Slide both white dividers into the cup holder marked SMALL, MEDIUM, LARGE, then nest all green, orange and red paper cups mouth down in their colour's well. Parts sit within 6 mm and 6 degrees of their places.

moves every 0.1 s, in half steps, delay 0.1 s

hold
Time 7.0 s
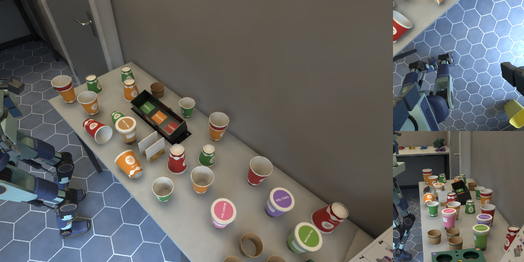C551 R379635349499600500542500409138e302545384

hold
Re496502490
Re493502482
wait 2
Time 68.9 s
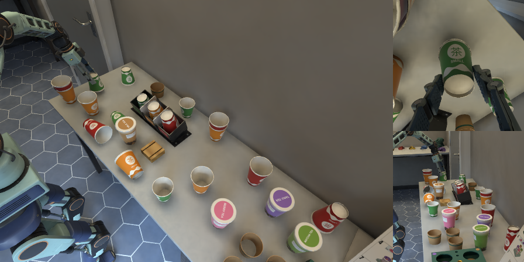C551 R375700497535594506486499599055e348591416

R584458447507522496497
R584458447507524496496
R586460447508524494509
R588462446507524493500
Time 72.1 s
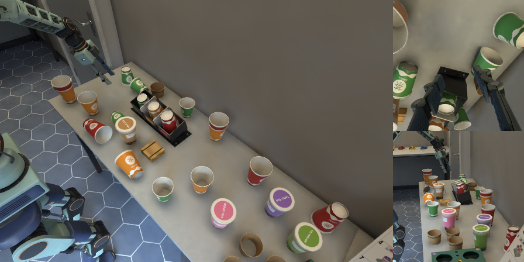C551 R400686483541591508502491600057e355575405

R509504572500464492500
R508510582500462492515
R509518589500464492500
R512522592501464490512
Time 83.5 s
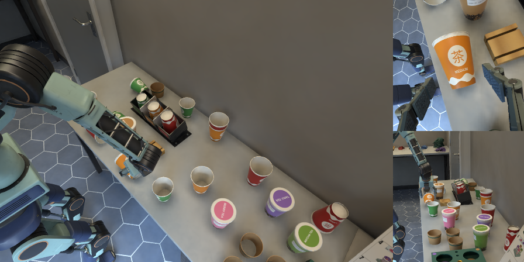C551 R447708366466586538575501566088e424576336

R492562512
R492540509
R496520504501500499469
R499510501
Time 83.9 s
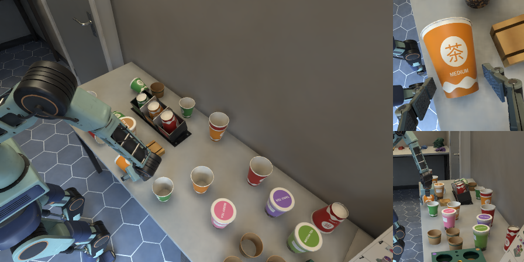C551 R446720368465586538574500567088e429582337

hold
R499502501
hold
R500500500
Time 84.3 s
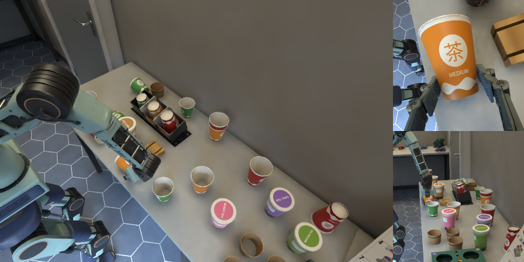C551 R445721368466586538574500567063e430583337

hold
R500498500
R500490500
R501476501499500499500
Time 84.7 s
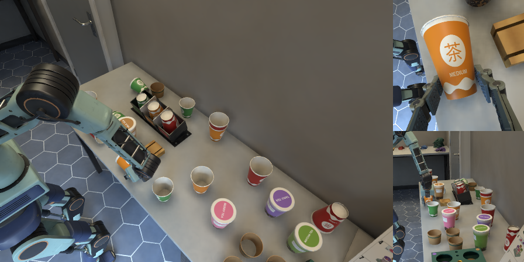C551 R445721368466586538574500567058e429582337

R502448504493502493500
R500422508486502486500
R499408518478502482500
R501406528475504479500
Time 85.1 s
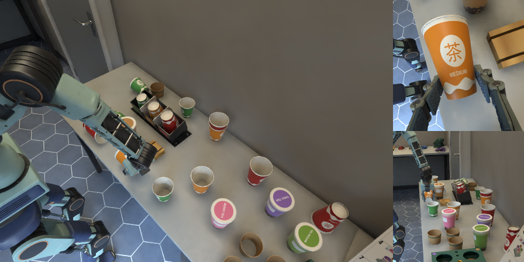C551 R446708370473591531575499566058e416567343

R504408540473504477500
R504410545473504477500
R504416551474504475500
R503422555474504475500
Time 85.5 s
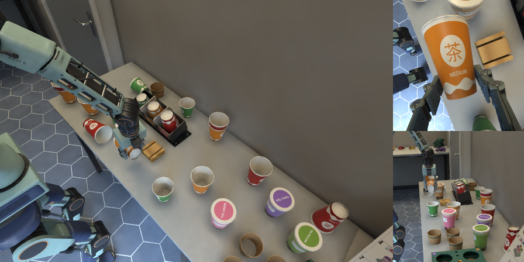C551 R447690377488598515577499564058e398556351

R503430558475506477500
R506434561475506477500
R506436564474504475500
R504444562474504475500
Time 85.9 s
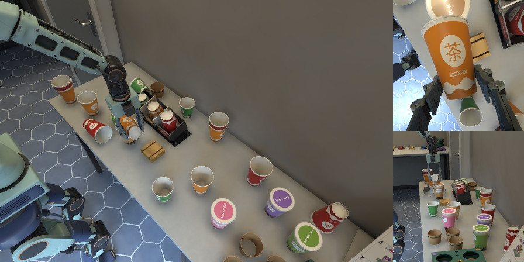C551 R448674389508600496579497562058e382550358

R504448565475506474500
R504454565475506474500
R504460565475506474500
R506464566474504472500e483528573
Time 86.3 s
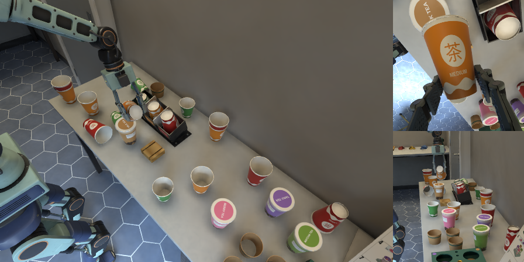C551 R449660405529592474580492560058e376552370

R506472564477504472500
R504478562477504472500
R506486561477504472500
R506494561477504472500
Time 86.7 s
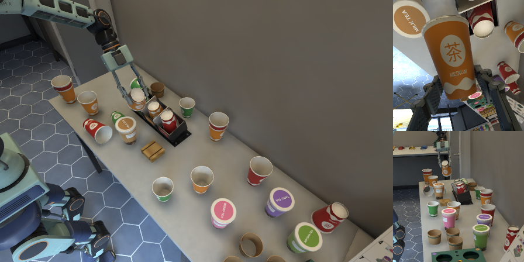C551 R450654417544580459580487559058e373558383

R506502558477504472500
R507512554475504471500
R508526549475502471500
R507538545477502472500
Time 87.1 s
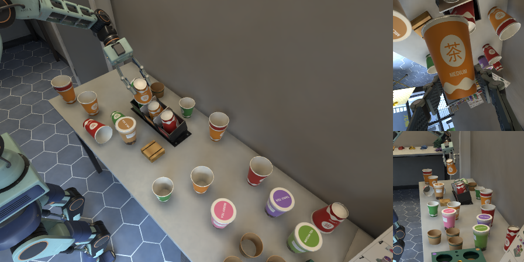C551 R452654430557561445578481559058e371573401

R507554537478502474500
R508568530480500475500
R509562517485500481500
R507546507491500489500
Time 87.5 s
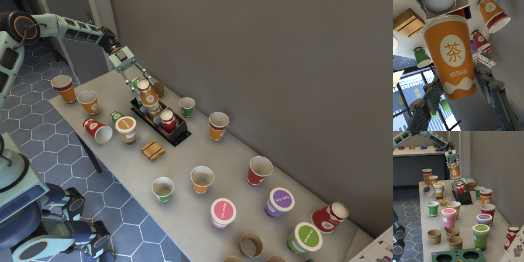C551 R453665439566538435575476562058e370595417

R503524503
R500510500
hold
hold
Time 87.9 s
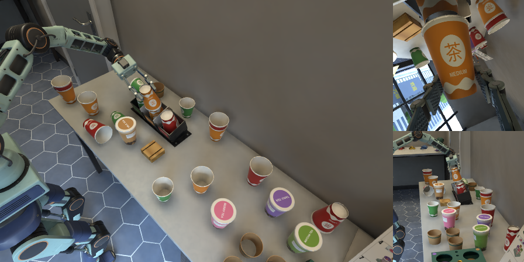C551 R454671440568532433574475563058e370604421

R503518503503500503500
R507538507504500504500
R513562510504500504500
R516578512504500504500
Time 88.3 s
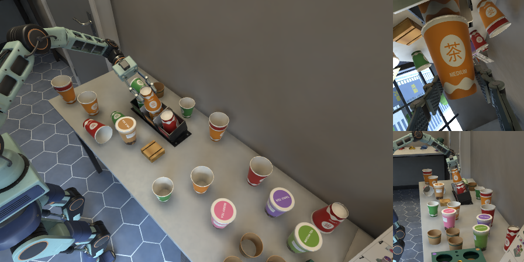C551 R455675441567534434574475563058e371605421

R516582515
R513576515500500500505
R510564512
R507544510
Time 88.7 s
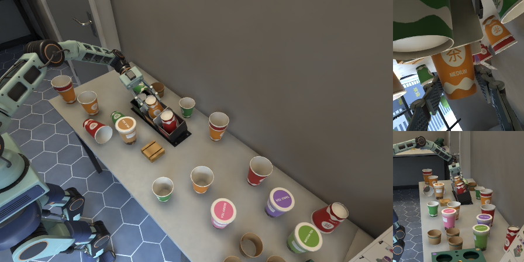C551 R458694444566536434575475561061e377624424

R506524506
R503512503
R503508503
R501506501501500501512
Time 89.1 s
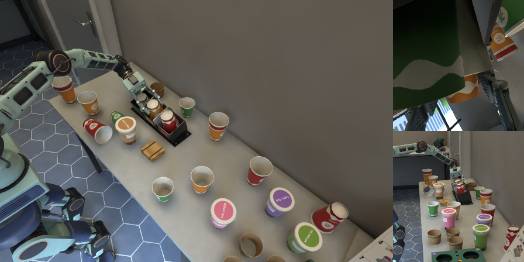C551 R459699445566536434575475562064e378629424

R501506501
hold
R500500500
R500500500
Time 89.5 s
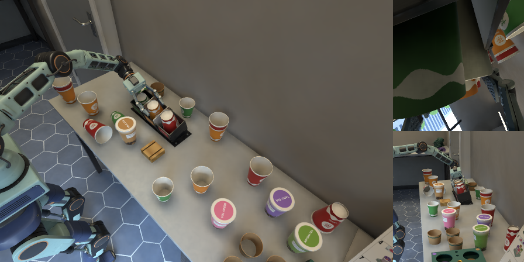C551 R460700445566536434575475561076e378629424

hold
hold
R493486502
R485468505
R475446506501498501500
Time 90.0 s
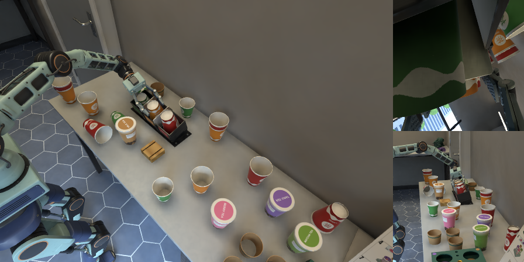C551 R459698445566536434575475562076e377626424

R463438504503498508500
R438454499507496518500
R416480489511494527503
R402496487509494528500
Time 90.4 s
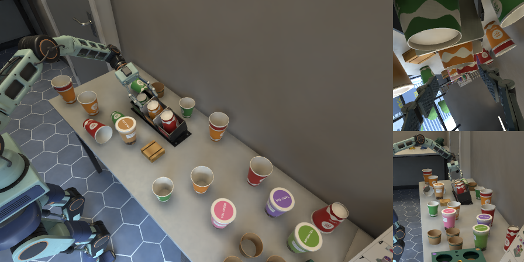C551 R450688446565543437575478563076e372611422

R395502483511494527504
R393506481509494525500
R396506481509494522500
R396510481509492522500
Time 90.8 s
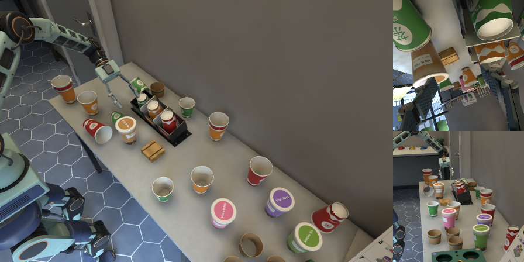C551 R425688442558561446574489566082e362587414

R393512481509492522504
R395514480509492522500
R396516481510492524500
R399518481510492524500
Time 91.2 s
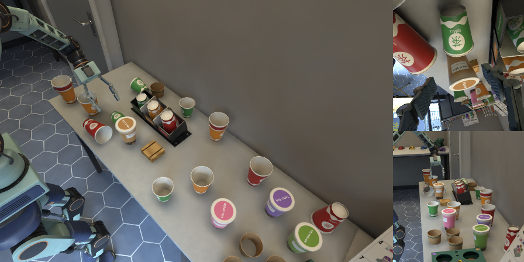C551 R402690438551574456570495571086e357576406

R399520481510490524500
R408524481515488525500
R425528483515488525505
R457528490510492518500
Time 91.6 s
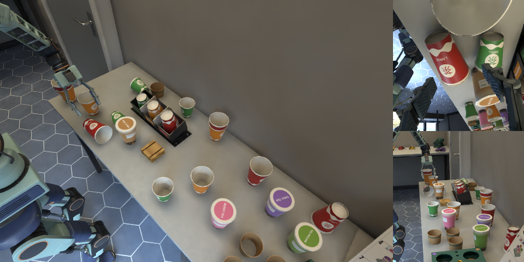C551 R384695435542584466565499576086e355569400

R486524495506496511500
R500514497500498506497
hold
hold
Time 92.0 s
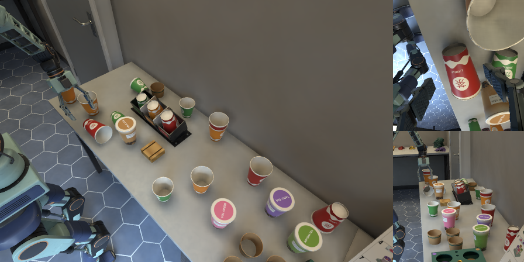C551 R378699433535589472561500579091e356567398

hold
R500500500
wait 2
R504518498
R507540496
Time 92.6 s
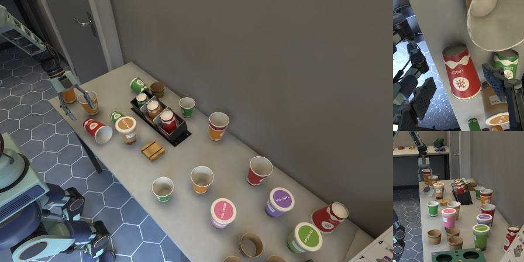C551 R378699433535589472561501579088e356568398

R511560494
R514574491
R514570491501500501500
R511554491
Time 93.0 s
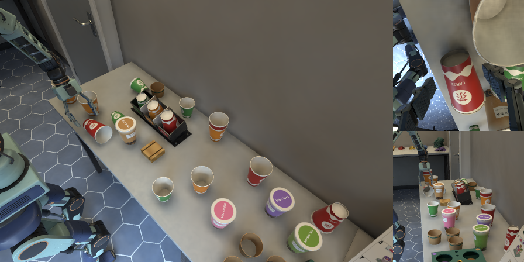C551 R380712431535589472561501579088e356574405

R507534493
R503520497501500499468
R500510500
R501506499
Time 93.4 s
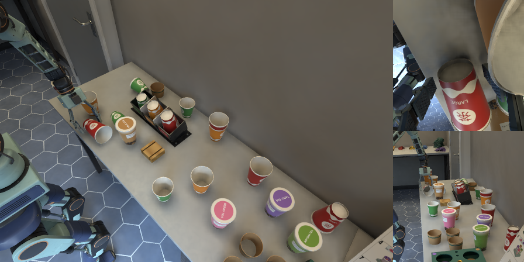C551 R382720430535590472561501579085e356579409

R501502499
hold
hold
hold
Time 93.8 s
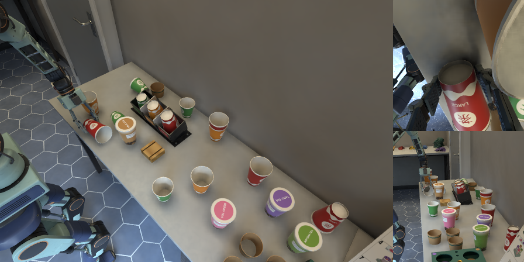C551 R382721430535589472561500579059e356580409

R500488500
R500472500501500501500
R503442500507500504500
R508416500514500508500
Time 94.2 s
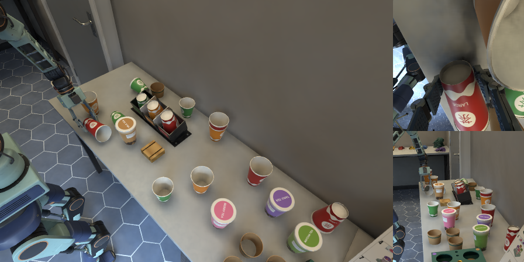C551 R382717430534590473561500579057e357574405

R516400498519500512500
R524396495522502515500
R535396495523502516500
R542400493524502518500
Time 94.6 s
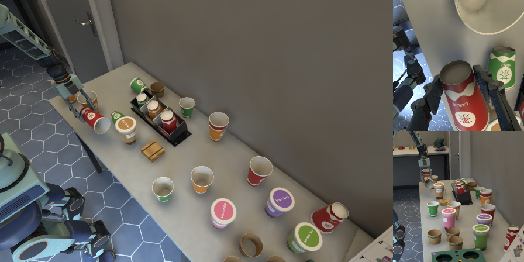C551 R385698430527595486562494579056e362560388

R552404495526502516500
R561410492527502518500
R568414490527500521500
R573420490529500519500
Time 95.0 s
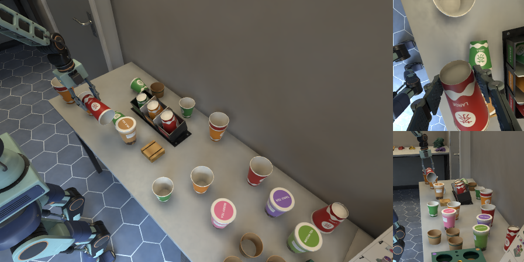C551 R398674428512599508564486575056e366547357

R579428490530502521500
R583432488532502522500
R585440490532500522500
R585446490530500521500
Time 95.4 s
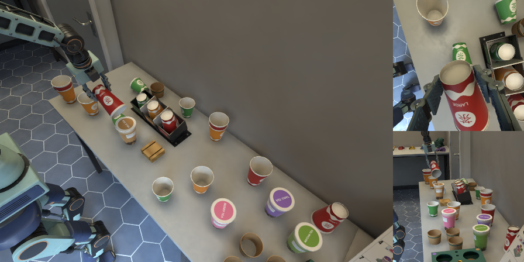C551 R413660425499596529568480571056e366545349

R585454490530500521500
R587460489532500522500
R587468489532500522500
R586476488532500522500e585530518
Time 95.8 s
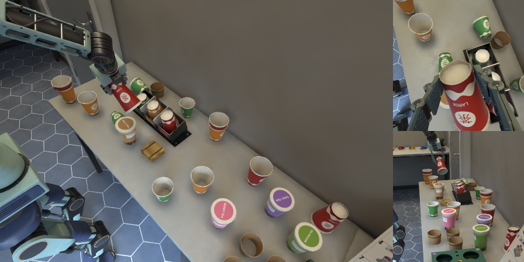C551 R434648422482583553572475564056e380548349

R585484490530500523500
R579494492530500523500
R576504493530500523500
R573512493532500525500
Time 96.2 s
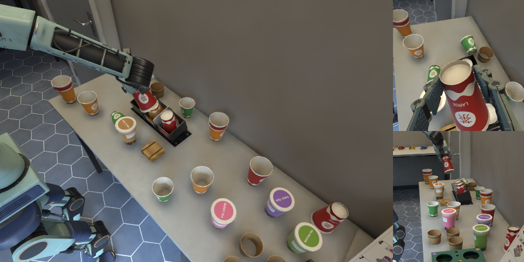C551 R450645420471567568576473559056e396555351

R566524494532500525500
R559536496530500523500
R550552500530500523500
R538564503529500522500
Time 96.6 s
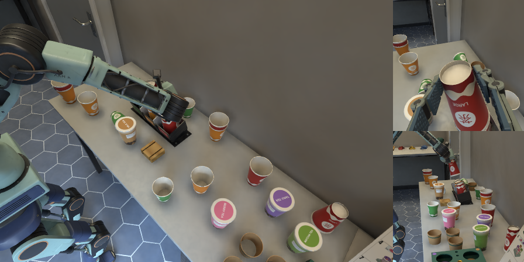C551 R467650418460540583581474552056e424577348

R526562505522500515500
R511550505513500510500
R502526504
R499510501
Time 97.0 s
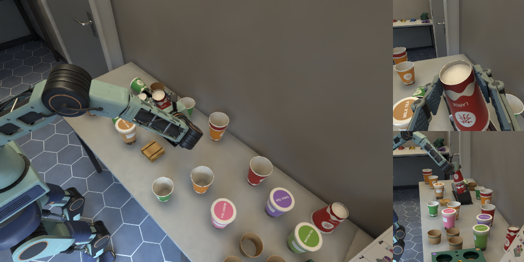C551 R472662419456523587584476549056e434592346

hold
R500500500500502500500
hold
hold
